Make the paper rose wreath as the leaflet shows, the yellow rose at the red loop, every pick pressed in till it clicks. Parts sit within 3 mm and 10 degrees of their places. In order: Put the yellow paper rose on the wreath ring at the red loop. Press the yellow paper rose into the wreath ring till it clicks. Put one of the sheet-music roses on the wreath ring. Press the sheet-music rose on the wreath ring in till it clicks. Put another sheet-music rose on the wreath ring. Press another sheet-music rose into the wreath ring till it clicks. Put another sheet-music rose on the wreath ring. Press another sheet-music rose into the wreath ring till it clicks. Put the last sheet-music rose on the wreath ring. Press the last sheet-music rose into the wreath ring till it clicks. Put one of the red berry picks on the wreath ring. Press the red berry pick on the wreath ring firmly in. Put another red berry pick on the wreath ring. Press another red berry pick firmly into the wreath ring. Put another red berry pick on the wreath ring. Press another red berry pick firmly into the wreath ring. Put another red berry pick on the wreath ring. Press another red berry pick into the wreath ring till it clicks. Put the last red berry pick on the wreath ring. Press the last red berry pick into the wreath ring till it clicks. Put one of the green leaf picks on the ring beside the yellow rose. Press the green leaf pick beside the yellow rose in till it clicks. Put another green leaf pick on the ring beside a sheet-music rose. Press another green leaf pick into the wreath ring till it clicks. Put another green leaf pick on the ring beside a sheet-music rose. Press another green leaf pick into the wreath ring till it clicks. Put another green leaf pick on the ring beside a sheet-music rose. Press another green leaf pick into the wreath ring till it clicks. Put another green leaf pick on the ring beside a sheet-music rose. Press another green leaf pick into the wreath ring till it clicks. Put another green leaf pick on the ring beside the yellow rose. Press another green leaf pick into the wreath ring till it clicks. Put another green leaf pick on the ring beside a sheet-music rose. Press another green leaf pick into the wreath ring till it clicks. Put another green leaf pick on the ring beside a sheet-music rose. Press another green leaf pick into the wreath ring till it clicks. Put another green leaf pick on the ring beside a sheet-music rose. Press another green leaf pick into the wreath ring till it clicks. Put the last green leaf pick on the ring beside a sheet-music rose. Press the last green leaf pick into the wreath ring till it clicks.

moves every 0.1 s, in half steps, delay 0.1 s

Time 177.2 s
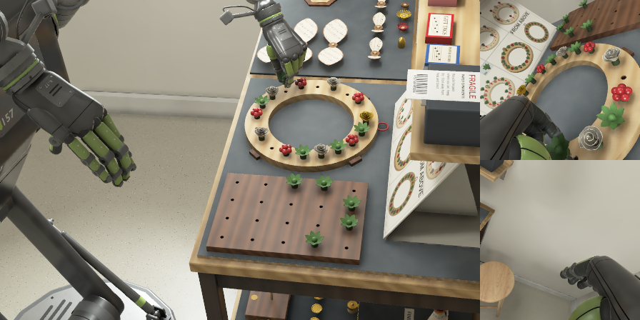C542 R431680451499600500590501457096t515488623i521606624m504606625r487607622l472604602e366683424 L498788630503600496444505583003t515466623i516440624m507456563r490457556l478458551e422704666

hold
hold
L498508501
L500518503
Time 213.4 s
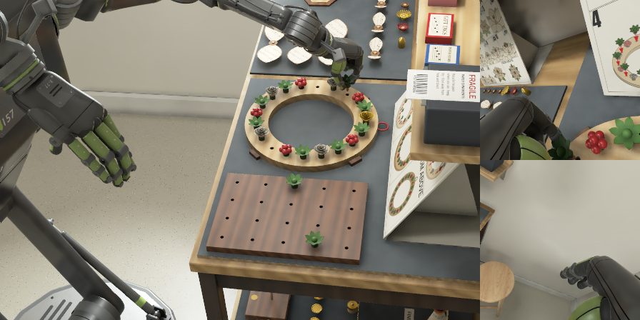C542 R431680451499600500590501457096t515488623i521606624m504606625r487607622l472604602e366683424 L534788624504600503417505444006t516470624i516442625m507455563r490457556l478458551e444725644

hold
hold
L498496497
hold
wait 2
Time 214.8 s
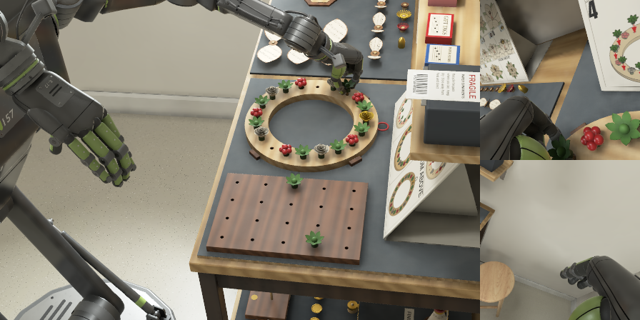C542 R431680451499600500590501457096t515488623i521606624m504606625r487607622l472604602e366683424 L534792624504600503417505444006t516470624i516442625m507455563r490457556l478458551e444726643

L497500500
L497502500
hold
L497500500
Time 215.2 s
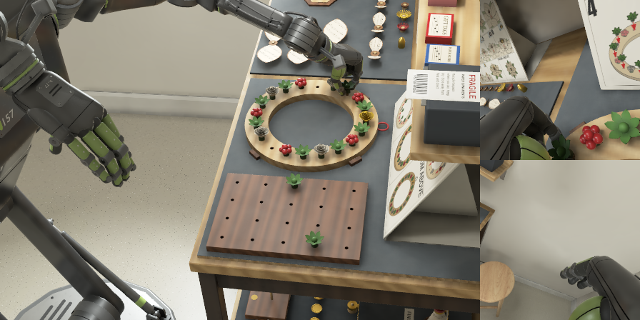C542 R431680451499600500590501457096t515488623i521606624m504606625r487607622l472604602e366683424 L534793624504600503417505444006t516470624i516442625m507456563r491457556l477458551e444726643

L497500500
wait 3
Lt500495499i500504499l501500500
Lt500501500i500501500l500500501
Lt500502500i500498500l500500501
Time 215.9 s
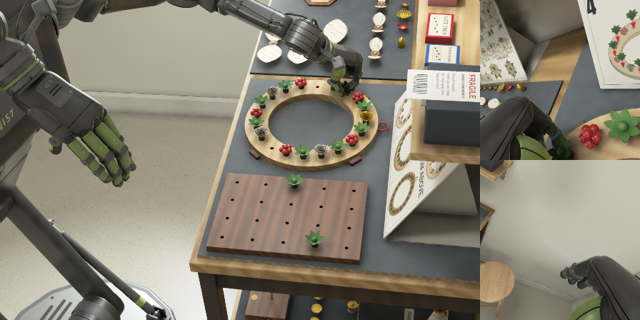C542 R431680451499600500590501457096t515488623i521606624m504606625r487607622l472604602e366683424 L534793624504600503417505444006t516470624i516442625m508456563r491457556l477458551e444727643

Lt500504500i499496500l501500500
Lt500510500i499487500m500501503r500501502l501501502
Lt500515500i499480500m500501505r500502506l501501504
Lt500510500i500485500m500500506r500501505l501502505
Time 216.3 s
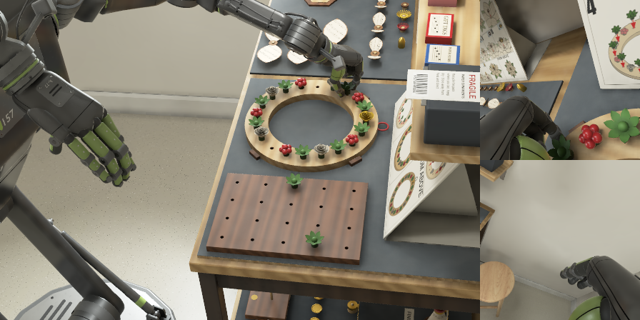C542 R431680451499600500590501457096t515488623i521606624m504606625r487607622l472604602e366683424 L534793624504600503417505444017t516477624i516433625m507456565r490457557l477459552e444727643

Lt500506500i500493500m499500506r500503504l501501502
Lm499500506r500502504l501500502
Ll501500502
L498492497
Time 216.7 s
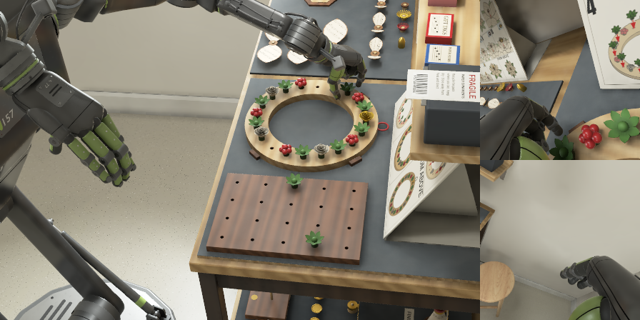C542 R431680451499600500590501457096t515488623i521606624m504606625r487607622l472604602e366683424 L534793624504600503417505444031t515485624i516422625m506456572r490460562l478460555e444727643

L497482495t499499500m500500501r500500502l500500502
L495474493l500500502
L494468495t500499500r500499501
L483472490l501501501
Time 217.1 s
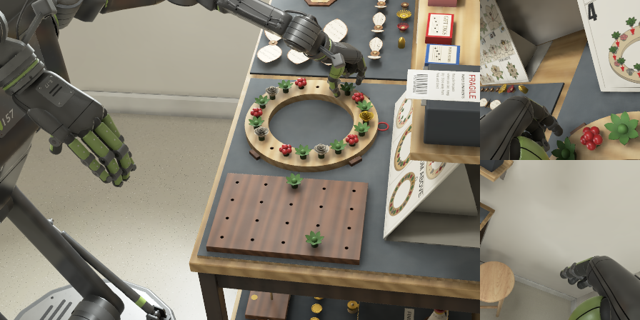C542 R431680451499600500590501457096t515488623i521606624m504606625r487607622l472604602e366683424 L533790623505600503417505444030t515485624i516422625m506457574r490461566l478460559e444725644

L465484478
L461496476
L474504484
L488508494
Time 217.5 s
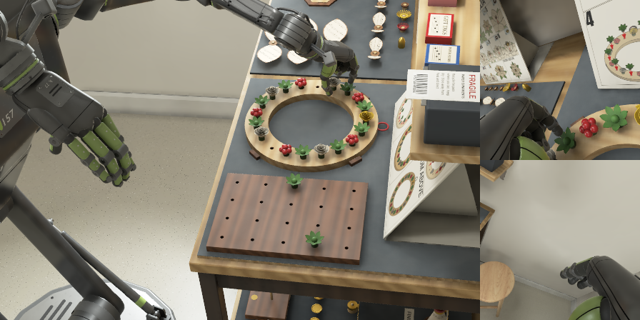C542 R430680451499600500590501457096t515488623i521606624m504606625r487607622l472604602e366683424 L527787620505600503417506444030t515485624i516422625m506457574r491460566l479461559e442724647

L495512496
L499508498
L497506500
Li500499500
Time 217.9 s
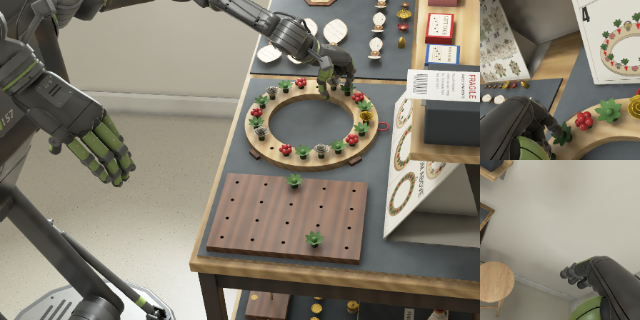C542 R430680451499600500590501457096t515488623i521606624m504606625r487607622l472604602e366683424 L527789619505600503417506444030t515485624i515423625m506457574r491460566l479461559e442725647

hold
hold
L498480497i500499501
L495456486i500498501
L490450454
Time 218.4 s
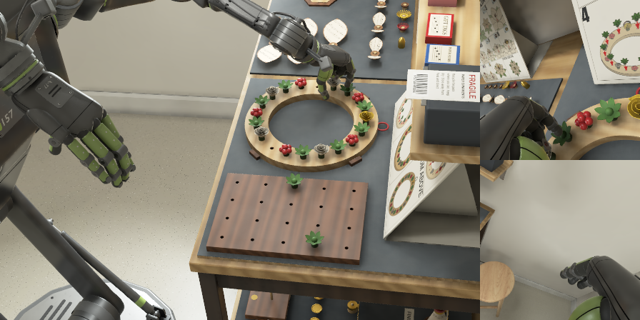C542 R431680451499600500590501457096t515488623i521606624m504606625r487607622l472604602e366683424 L527788619505600503417506444030t515485624i515422625m506457574r491460566l479461559e442724647

L482462418i500501500e524502471
L480478397e531512457
L479490393e533520446
L479498393e533524438
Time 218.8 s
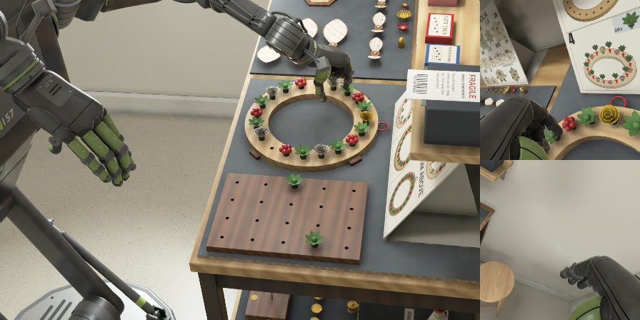C542 R430680451499600500590501457096t515488623i521606624m504606625r487607622l472604602e366683424 L524780604505600503417506444030t515484624i515422626m506457574r491460566l479461559e446725642

L479498393
L479498393
L477496394
L479496393
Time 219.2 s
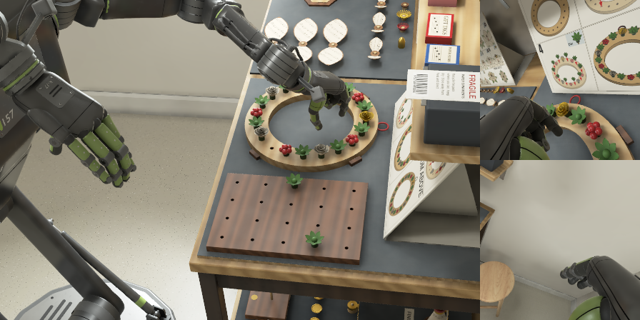C542 R431680451499600500590501457096t515488623i521606624m504606625r487607622l472604602e366683424 L520780580504600503417505444030t515484624i515422626m506457574r491460566l479461559e452730628

L479498393e523512414
L480498394e519506411
L480496394e514506408
L477498394e509506404
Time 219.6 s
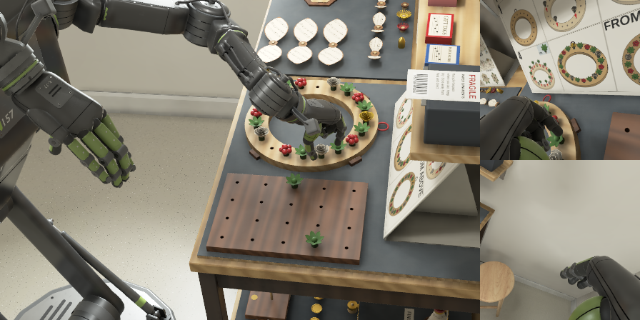C542 R430680451499600500590501457096t515488623i521606624m504606625r487607622l472604602e366683424 L516780556504600503417505444030t515484624i515422626m506457574r491460566l479461559e457733609

L478498396
L478496396
L478498396
L480498397
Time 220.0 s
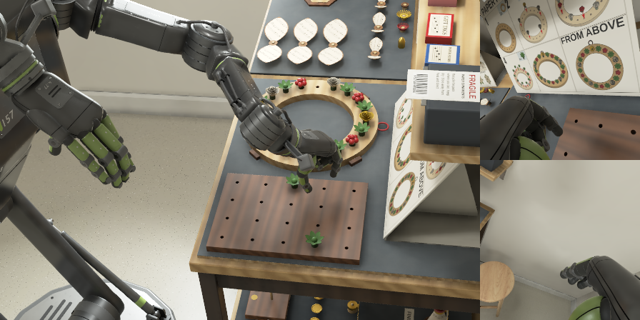C542 R430680451499600500590501457096t515488623i521606624m504606625r487607622l472604602e366683424 L512780533504600503417505444030t515484624i515422626m506457574r491460566l479461559e458734588

L480496402
L485496423
L489498449
L494498477
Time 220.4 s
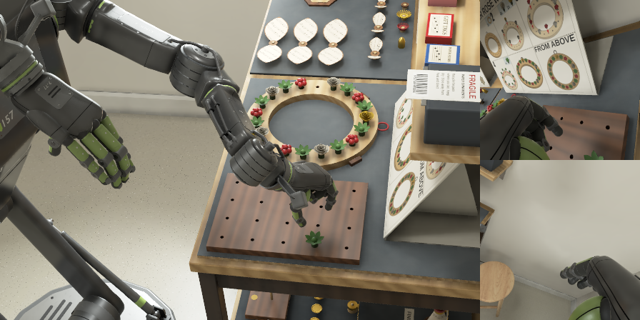C542 R430680451499600500590501457096t515488623i521606624m504606625r487607622l472604602e366683424 L508780512504600504417505444030t515484624i515422626m506457574r491460566l479461559e453732567

L497498495
hold
hold
hold
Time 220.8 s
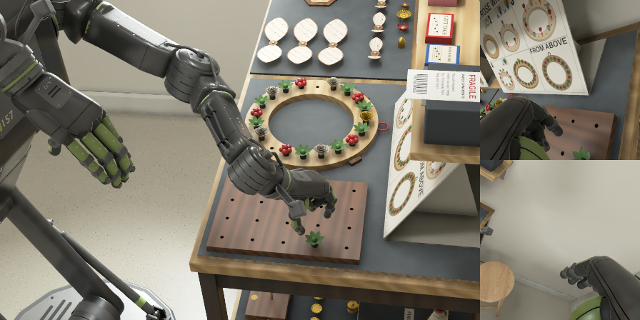C542 R430680451499600500590501457096t515488623i521606624m504606625r487607622l472604602e366683424 L507780508504600503417505444030t515484624i515422626m506457574r491460566l479461559e452731563

hold
hold
L499498506
Le503492500
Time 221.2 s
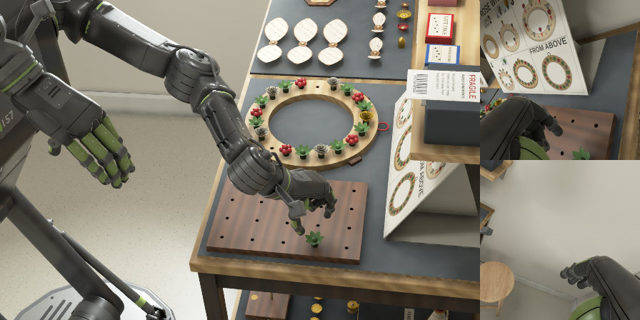C542 R430680451499600500590501457096t515488623i521606624m504606625r487607622l472604602e366683424 L507780508504600503417505444030t515484624i515422626m506457574r491460566l479461559e452731563

hold
hold
L500498503
L500508503
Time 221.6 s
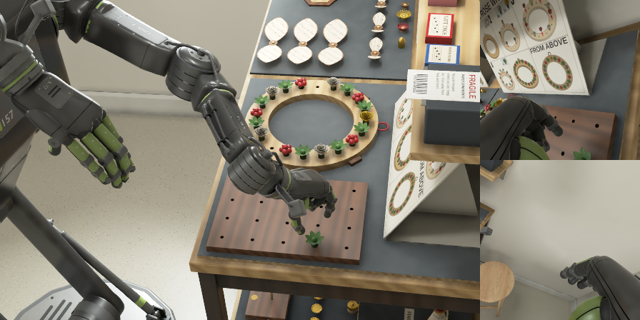C542 R430680451499600500590501457096t515488623i521606624m504606625r487607622l472604602e366683424 L507780509504600503417505444030t515484624i515422626m506457574r491460566l479461559e452730564

L497526502
L495542503
L497548502
L498544501
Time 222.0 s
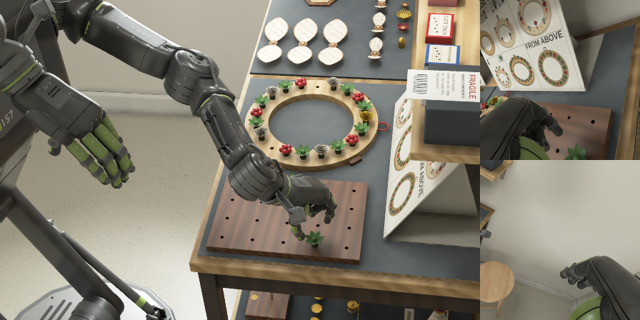C542 R430680451499600500590501457096t515488623i521606624m504606625r487607622l472604602e366683424 L507787509504600503417505444030t515484624i515422626m506457574r491460566l479461559e450733562

L497532502
L498518504
hold
hold
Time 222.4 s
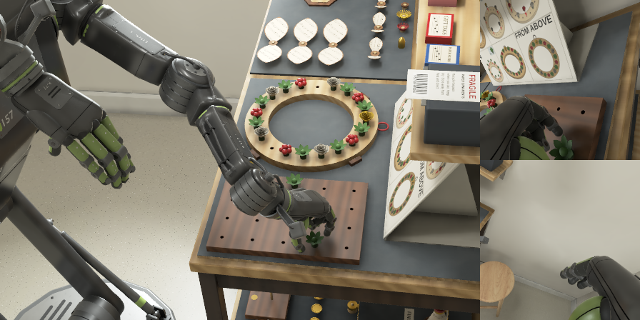C542 R430680451499600500590501457096t515488623i521606624m504606625r487607622l472604602e366683424 L507793509504600503417505444030t515484624i515422626m506457574r491460566l479461559e449735561

hold
Lt500488501i500512500
hold
Lt500489500i500513500
Lt500492499
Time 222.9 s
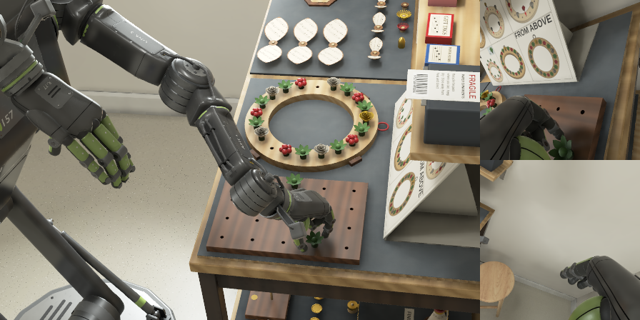C542 R430680451499600500590501457096t515488623i521606624m504606625r487607622l472604602e366683424 L507793509504600503417505444018t515477625i515430626m506457574r491460566l479461559e449735561

Li500507500
hold
L498488504t500502500i500503499
L498470504t500498499i500507497
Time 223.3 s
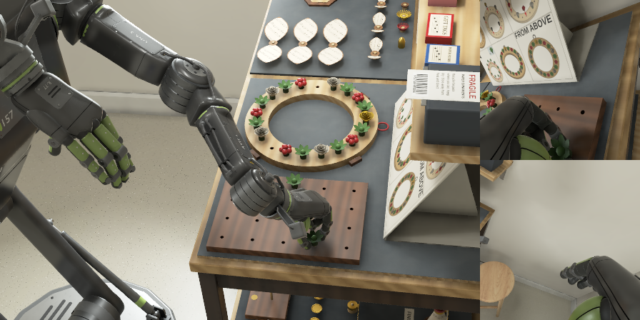C542 R430680451499600500590501457096t515488623i521606624m504606625r487607622l472604602e366683424 L507793509504600503417505444008t515470624i516436626m507457574r491460566l478461559e449735561

L496450512t501493498i501511496m500500497r499500497l501499498
L493432529t501490498i502510497l501500497
L487440555i501507498r500500497e531492569
L479468585m500500497r500500497l501500497e527508595
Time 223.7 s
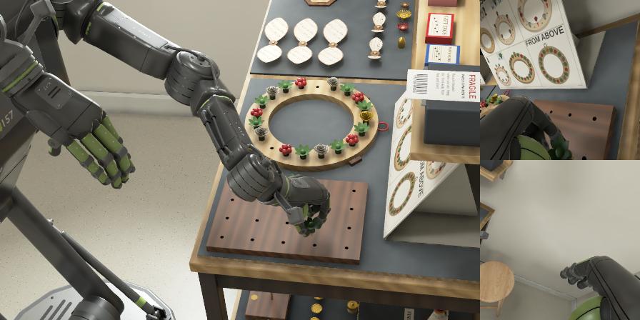C542 R430680451499600500590501457096t515488623i521606624m504606625r487607622l472604602e366683424 L506783511505600503417506444005t515470624i516442624m507457572r490460564l479461558e452733567

L473492604m500500497e518518609
L471498608m500500497r500500497l500500498e509518611
L472500607m500500497r500500497l500500498e502514608
L472500607e495508606
